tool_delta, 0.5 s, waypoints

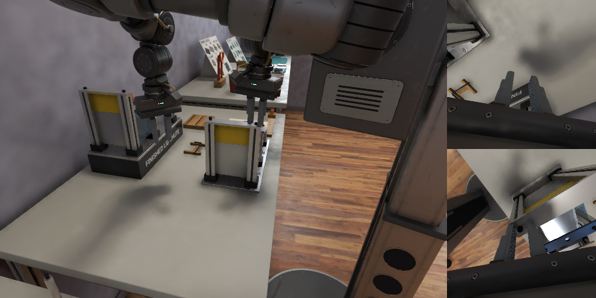R 91 273 681, 0 100 0, -84 -1 54, 20. L -172 319 665, 0 100 0, -86 0 -52, 26. Base. Camera 1301, 0 47 88, 100 -1 0

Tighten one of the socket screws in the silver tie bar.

R500500501501500362500 L500500500 B500500500
